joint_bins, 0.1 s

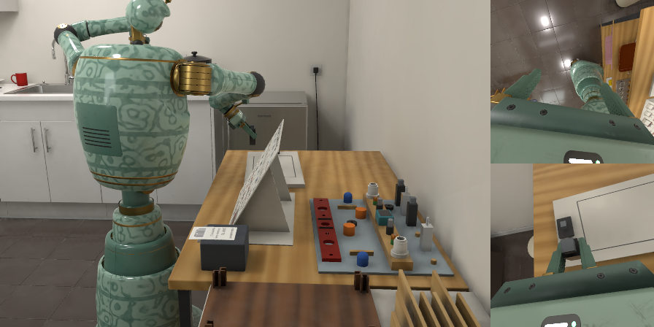R joints 89 12 -106 78 96 -125 -4, 571 -168 105, 33 -61 -72, -88 -47 0, 24. L joints 146 60 -116 115 158 -119 91, 394 295 369, 0 0 -100, 0 -100 0, 110. Torso joints 328. Base. Camera -1278 -1226 609, 82 49 -28, 51 -86 -2

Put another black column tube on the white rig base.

128 129 128 129 128 128 129 1 128 128 128 129 128 128 129 255 128 131 129 128
